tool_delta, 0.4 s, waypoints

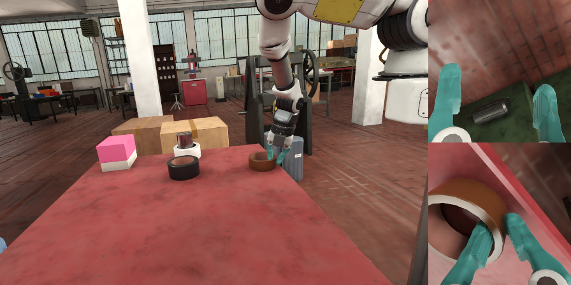R 174 295 729, -21 97 8, 91 23 -36, 9. L 241 8 58, 0 100 0, 77 0 -64, 72. Camera 325, -2 29 96, 100 9 0

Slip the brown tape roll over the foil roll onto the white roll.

R435369473501503512491 L500500500500500500500
